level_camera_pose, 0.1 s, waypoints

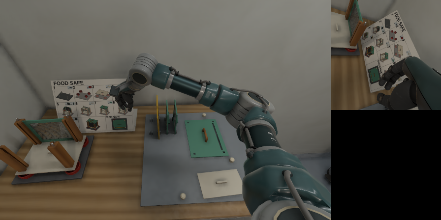R -154 424 459, 0 100 0, -80 0 60, 12, tips 15 33 125, 24 60 125, 7 60 125, -10 40 66, -21 39 59. Base. Head -28 44. Camera 723, 0 69 72, 100 0 0
R462606365500600500420500560012t500500500i500500500m500500500r500500500l500500500 B500500500 E500500

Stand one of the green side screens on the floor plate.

R463607367500600501421500561012t499500500r500500499l501500500 E502500
